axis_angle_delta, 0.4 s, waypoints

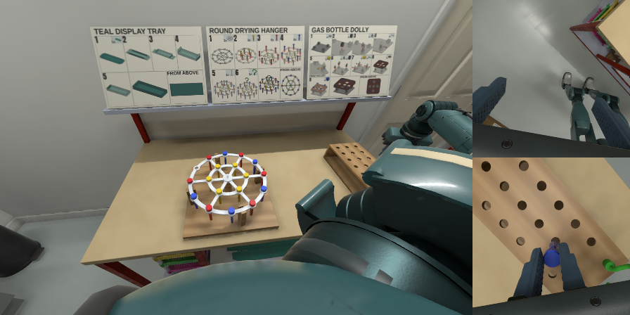R 107 -806 1006, 10 -19 -98, -87 -49 0, 20. L 406 398 1162, 0 0 -100, 0 -100 0, 110. Base. Head -37 42. Camera 96 -51 1413, 59 -45 -67, -61 -79 0

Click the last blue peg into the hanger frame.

right position: 5.3 5.9 3.9; rotation: 0.63 0.77 0.10 0.1; gripper: 0.0
left position: 0.0 0.0 0.0
base: 0.0 0.0 0.0
head: 0.1 0.0
